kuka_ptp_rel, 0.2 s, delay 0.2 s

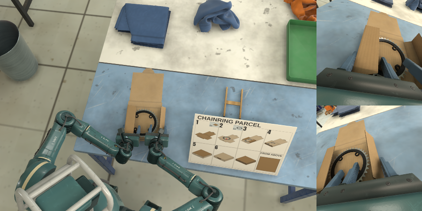R joints 56 36 -88 110 4 -58 -100, 515 -52 32, 77 28 -57, 30 -95 -6, 61. L joints 68 18 -110 107 11 -100 -60, 470 77 16, 79 25 -56, 32 -95 2, 67. Torso joints 373. Base. Camera 88 -315 1455, 35 20 -92, 39 -92 -5

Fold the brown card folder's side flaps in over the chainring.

R: PTP_REL {A1 1.49, A2 1.21, A3 -1.14, A4 0.53, A5 1.83, A6 4.25, A7 -2.96}
R: GRIP(59.7)
L: PTP_REL {A1 -0.03, A2 0.27, A3 -0.11, A4 0.47, A5 -0.15, A6 -0.21, A7 0.13}
L: GRIP(64.4)
